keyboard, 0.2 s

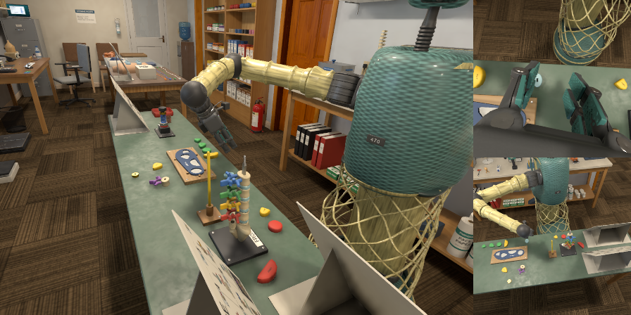R -21 395 946, 49 83 26, 26 15 -95, 51. Base. Camera 1316, 2 44 90, 100 -3 0

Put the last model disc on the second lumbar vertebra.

> d7 f36 w32 k5 q8 l3
